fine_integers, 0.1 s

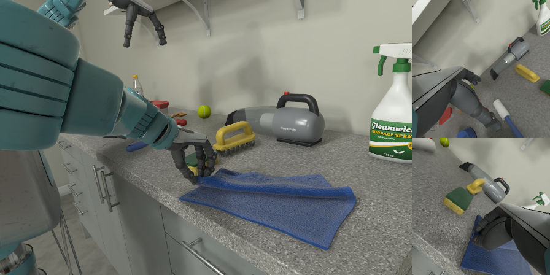R 391 -320 35, 17 1 -98, 98 5 17, 12, tips 15 33 124, 21 58 126, 4 61 125. L 472 -23 344, 0 0 -100, -100 0 0, 96, tips 15 12 123, 21 -106 124, 4 -106 125. Camera 68 -784 291, 58 76 -29, 77 -63 -11
39135,-32040,3493,20785,21864,1953,1156,1490,3282,12399,2101,5795,12580,372,6081,12536,47226,-2319,34410,-22205,22210,-7,9600,1512,1195,12311,2122,-10563,12425,410,-10616,12530

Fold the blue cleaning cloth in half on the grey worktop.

38838,-32167,3666,20792,21864,1937,3152,1470,2353,12433,2117,7004,12537,383,6950,12534,47235,-2313,34406,-22206,22208,-8,9600,1512,1194,12311,2122,-10563,12425,409,-10616,12530
